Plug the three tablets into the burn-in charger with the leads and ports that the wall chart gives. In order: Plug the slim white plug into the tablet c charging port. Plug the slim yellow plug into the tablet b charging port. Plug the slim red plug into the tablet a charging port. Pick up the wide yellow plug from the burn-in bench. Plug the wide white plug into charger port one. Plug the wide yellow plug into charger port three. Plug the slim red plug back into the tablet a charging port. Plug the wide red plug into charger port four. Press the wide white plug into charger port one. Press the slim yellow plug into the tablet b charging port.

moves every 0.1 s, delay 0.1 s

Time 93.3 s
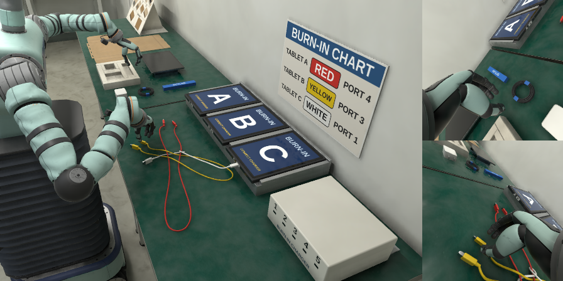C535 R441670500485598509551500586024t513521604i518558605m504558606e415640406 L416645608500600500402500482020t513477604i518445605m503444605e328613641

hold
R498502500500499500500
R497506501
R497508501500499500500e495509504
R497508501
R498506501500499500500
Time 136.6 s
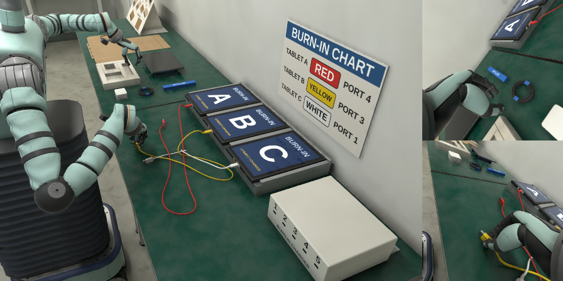C535 R436672492472595511554506584002t513532605i514547605m503546605e402648404 L416645608500600500402500482020t513477604i518445605m503444605e328613641

R501493500500509509500e506498501
R500493499500510510500
R500492499500510510500
R500492499501510511500
R501493498501510511500
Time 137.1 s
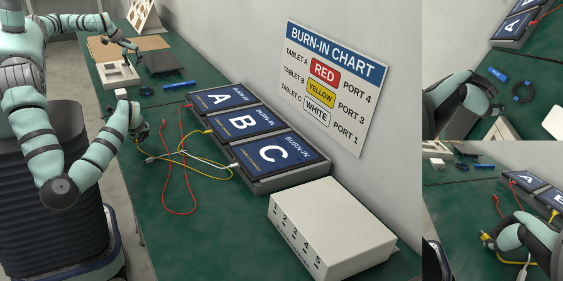C535 R436669492458589518566517573002t513532605i514547605m503546605e406645404 L416645608500600500402500482020t513477604i518445605m503444605e328613641

R501493498500510511500t501525488i503482492
R501492499500511512500
R501492499500511513500
R500493499501511513500e503496499
R500493498501512513500
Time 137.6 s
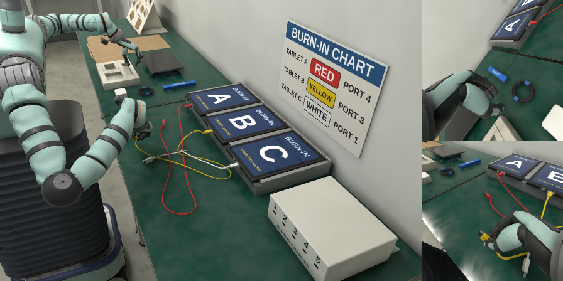C535 R436665492442577529574533559002t513532605i515547605m503547605e410641402 L416645608500600500402500482020t513477604i518445605m503444605e328613641

R500492498500512513500
R500492498500512513500
R500493499500512513500
R499493499500512513500
R499493498501513513500t501524488m501492496e499497497
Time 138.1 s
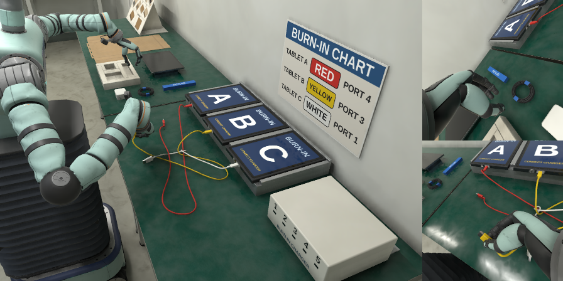C535 R436661492433559545574554540002t512532605i515547605m503547605e411636399 L416645608500600500402500482020t513477604i518445605m503444605e328613641

R499493498501513514500
R500494498500512514500
R500494498500512513500
R499494499501512513500
R499494499501512513500
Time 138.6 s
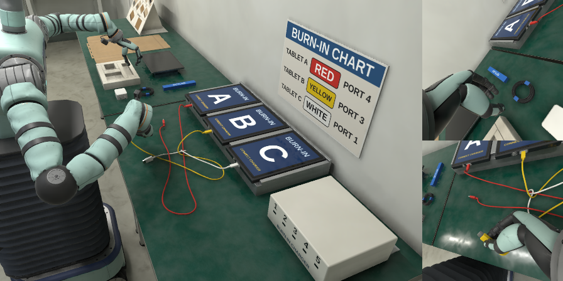C535 R436658492433542561567570525002t512532604i515547605m504547605e410634397 L416645608500600500402500482020t513477604i518445605m503444605e328613641

R499494498500512513500e497497497
R499494498500512513500
R499495499500511513500
R499495499500511512500
R499495499500511512500
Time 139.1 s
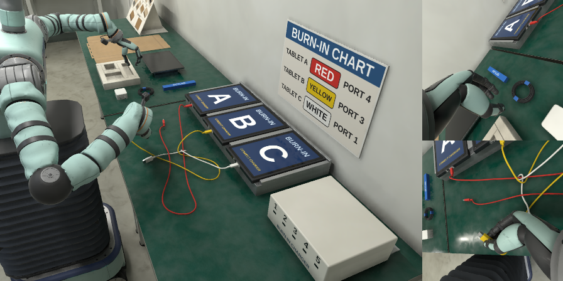C535 R436655492440525576551585512002t512532604i515547605m504547605e408631395 L416645608500600500402500482020t513477604i518445605m503444605e328613641

R498495499501511512500
R498496498501510511500
R499496498500510511500
R499496499500510511500
R499496499500509510500e496500498
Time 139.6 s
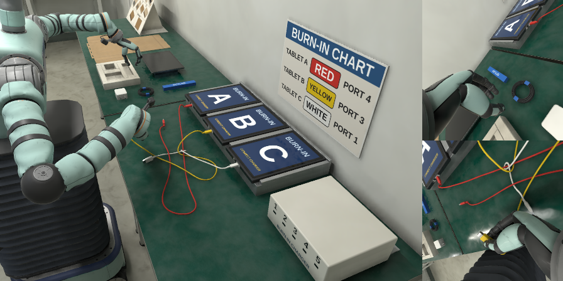C535 R436652491453513587532595504002t512532604i515547605m504547605e406628392 L416645608500600500402500482020t513477604i518445605m503444605e328613641

R499495499500509509500
R499496500501508509500
R498497500501508509500
R498496499500508508500
R499496499500507507500
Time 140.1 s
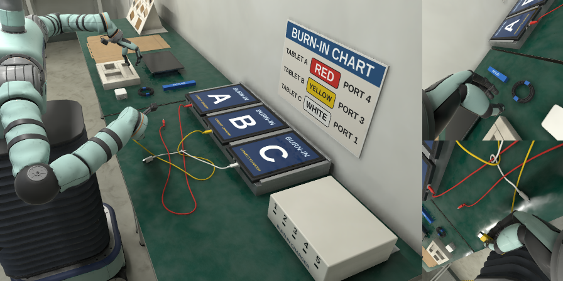C535 R436651492466504594515599501002t512532604i515547605m504547605e404627390 L416645608500600500402500482020t513477604i518445605m503444605e328613641

R499497500500506507500
R499497500500506507500
R498498499500505506500
R498498499500504505500
hold
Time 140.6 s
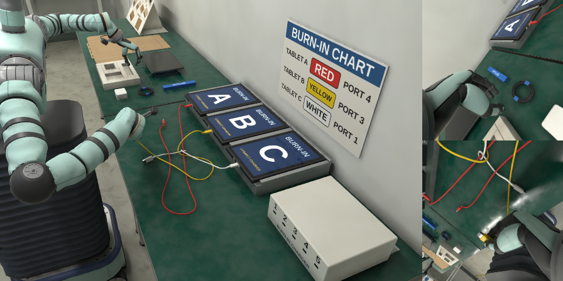C535 R436650492477501597502600500002t511532604i515547605m504547605e403624389 L416645608500600500402500482020t513477604i518445605m503444605e328613641

R499498499500501501500
hold
hold
hold
B500493500
B500482500
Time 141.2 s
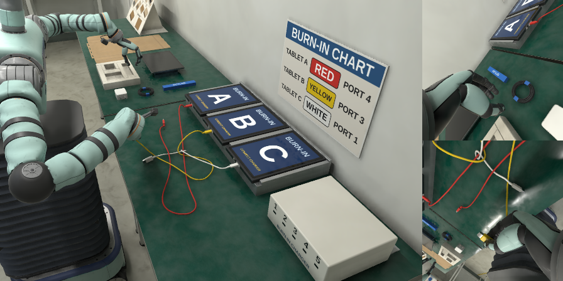C535 R436649491478501598500600500002t511532604i515547605m504547605e403624387 L416645608500600500402500482020t513477604i518445605m503444605e329613640

B501469500
R501500494501500500500 B501458500
B501449500
B501443500
B501439500
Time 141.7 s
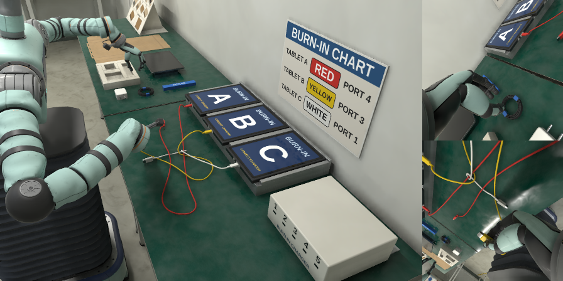C535 R443649474478500598500600500002t511532604i515547605m504547605e409624371 L423645590500600500402500482020t513477604i518445605m503444605e336613624

B501438499
B501441499
Rt503524489 B501447500
B501454500
R498498503 B501464500
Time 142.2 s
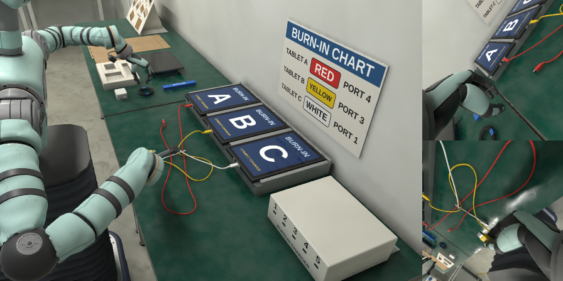C535 R455649443478500598500600500002t511532604i515547605m504547605e421624341 L435645559500600500402500482020t513477604i518445605m503444605e347613594

B501476500
B500489500
hold
hold
hold
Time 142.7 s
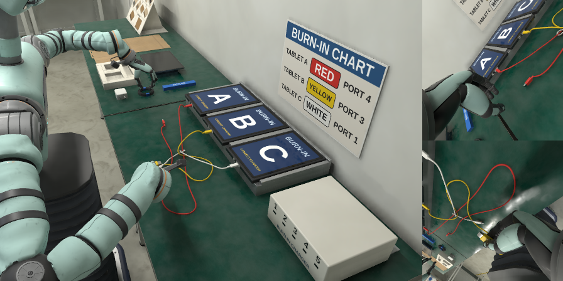C535 R459649433478500598500600500002t512532604i515547605m504547605e426624331 L439645549500600500402500482020t513477604i518445605m503444605e351613583

hold
hold
hold
hold
hold
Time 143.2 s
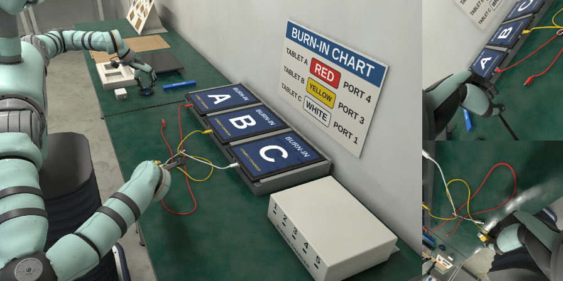C535 R459649433478500598500600500002t512532604i515547605m504547605e425624331 L439645549500600500402500482020t513477604i518445605m503444605e351613583

hold
hold
hold
B500498500
B501490500
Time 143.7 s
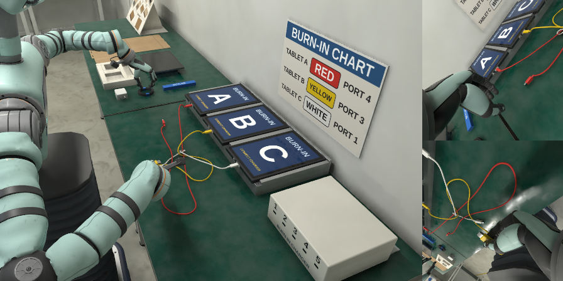C535 R459649433478500598501600500002t512532604i515547605m504547605e425624330 L439645550500600500402500482020t513477604i518445605m503444605e351613583

B501478500
B502465500
B502454500
B503447500
B503441501
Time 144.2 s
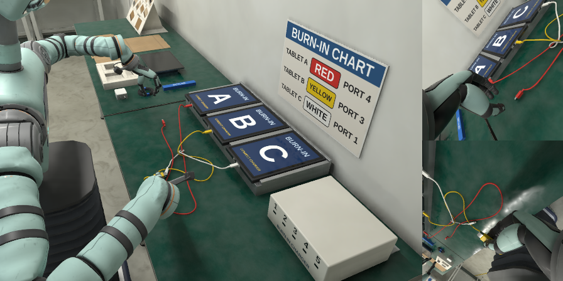C535 R466649417478500598500600500002t512532604i515547605m504547605e431624317 L446645534500600500402500482020t513477604i518445605m503444605e358613570

B503439501
B503439500
B503443500
B503449500
B502459500
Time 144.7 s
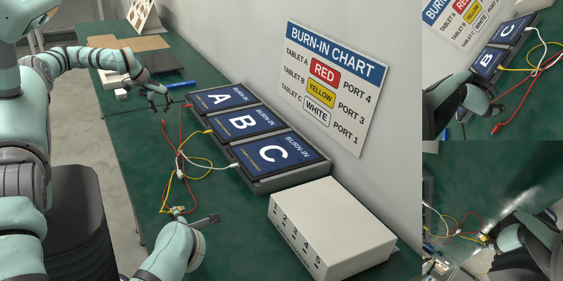C535 R479649387478500598500600500002t512532604i515547605m504547605e444624287 L459645503500600500402500481020t513477604i518445605m503444605e370613540

B502470500
B501482500
hold
hold
hold
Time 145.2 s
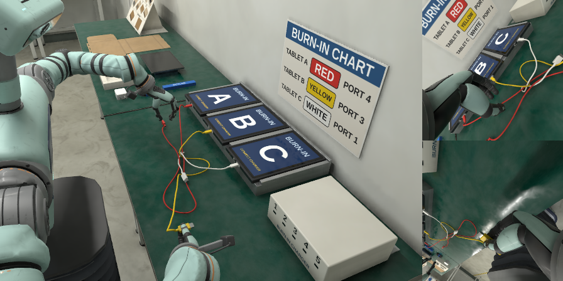C535 R483649377478500598501600500002t512532604i515547605m504547605e450624274 L464645493500600500402500481020t513477604i518445605m503444605e375613526

hold
hold
hold
hold
hold
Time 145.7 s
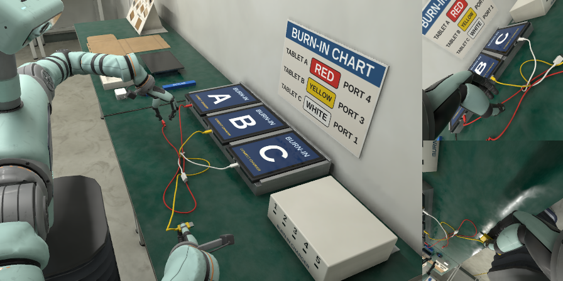C535 R483649377478500598500600500002t512532604i515547605m504547605e450624274 L464645493500600500402500482020t513477604i518445605m503444605e376613527

R499501500 L502500492499499500500t500502500i500497500m500498500
R499503500 L507502482t500504500i500496500m500496500
R499505500 L510503476498498499500
R498507500t504524489m500491495 L511504473497497499500t500502500
R498508501 L511505470497497499500
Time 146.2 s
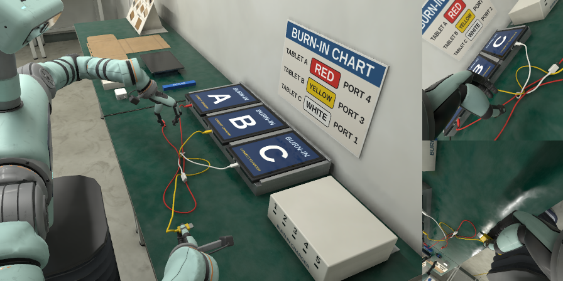C535 R483652377478500598500600500002t512532604i515547605m504547605e450625275 L467647485501600498402500479027t513481605i518441605m503441605e382616526

R498508502 L511505469497497498500
R497509502 L510506469497497498500
R497510501 L509507471496497499500
R498510500 L509507473496497499500e524520486
R498510500 L509507476497497499500
